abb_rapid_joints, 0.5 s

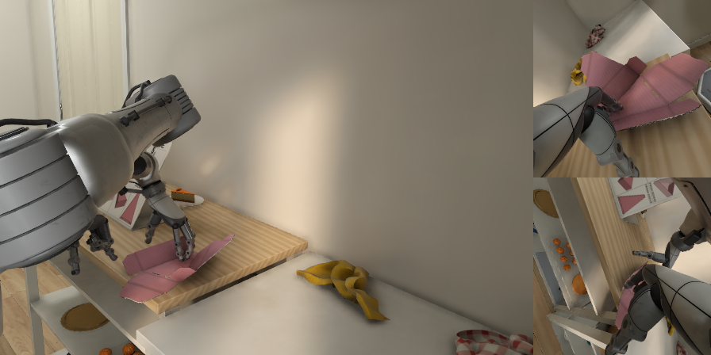R joints 105 0 -101 105 73 -90 111, 451 162 65, -7 -44 -90, 98 13 -14, 74, tips 9 -10 133, 17 112 134, 7 47 80, -11 43 71. L joints 48 37 -40 92 75 -80 -33, 662 148 26, -1 14 -99, -15 98 14, 104, tips 9 10 133, 25 -110 136, 7 -116 134, -12 -113 131. Torso joints 763. Base. Camera -103 -596 527, 84 48 -27, 51 -86 6
T_ROB_R: MoveAbsJ [104.7,0.1,-101.4,105.0,72.7,-89.7,110.8], vmax, fine, tool0;
T_ROB_R: g_MoveTo 73.7;
T_ROB_R: Set_thumb [8.7,-10.2,132.9];
T_ROB_R: Set_index [16.7,111.9,134.4];
T_ROB_R: Set_middle [6.5,47.4,80.5];
T_ROB_R: Set_ring [-10.7,43.4,71.2];
T_ROB_L: MoveAbsJ [48.1,37.0,-39.8,92.5,74.5,-79.7,-32.6], vmax, fine, tool0;
T_ROB_L: g_MoveTo 103.7;
T_ROB_L: Set_thumb [8.8,10.0,132.8];
T_ROB_L: Set_index [24.7,-110.0,135.6];
T_ROB_L: Set_middle [6.9,-115.5,134.4];
T_ROB_L: Set_ring [-11.7,-112.7,131.1];
Set_torso [763.1];
Set_base [0.0,0.0,0.0];

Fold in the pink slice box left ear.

T_ROB_R: MoveAbsJ [98.8,-0.8,-104.3,101.0,66.9,-89.1,109.1], vmax, fine, tool0;
T_ROB_R: g_MoveTo 73.3;
T_ROB_R: Set_thumb [8.3,-10.3,133.2];
T_ROB_R: Set_index [16.7,111.5,134.1];
T_ROB_R: Set_middle [6.5,47.4,80.4];
T_ROB_R: Set_ring [-10.4,43.5,71.9];
T_ROB_L: MoveAbsJ [48.5,36.7,-40.9,91.6,74.1,-80.7,-32.6], vmax, fine, tool0;
T_ROB_L: g_MoveTo 90.9;
T_ROB_L: Set_thumb [9.2,10.1,132.9];
T_ROB_L: Set_index [24.4,-112.6,135.3];
T_ROB_L: Set_middle [7.9,-105.3,137.5];
T_ROB_L: Set_ring [-11.7,-112.9,131.0];
